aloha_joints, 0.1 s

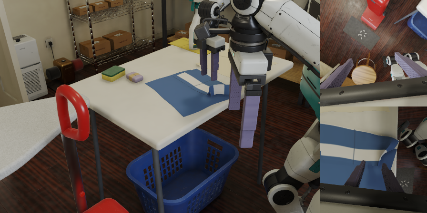R joints 106 59 -115 111 -85 80 16, 412 -294 85, -5 -3 -100, -56 83 0, 50. L joints 101 62 -73 101 -78 115 -137, 420 336 281, 0 0 -100, 0 -100 0, 128. Torso joints 327. Camera 561 944 687, 3 -86 -51, -100 -2 -3
[1.767, 1.080, -1.270, 1.771, -1.369, 2.012, -2.389, 1.00, 1.855, 1.025, -2.012, 1.940, -1.486, 1.394, 0.280, 0.39, 0.327]

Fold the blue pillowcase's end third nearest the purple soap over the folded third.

[1.767, 1.079, -1.271, 1.769, -1.370, 2.012, -2.390, 1.00, 1.855, 1.099, -2.019, 2.067, -1.534, 1.374, 0.378, 0.44, 0.327]
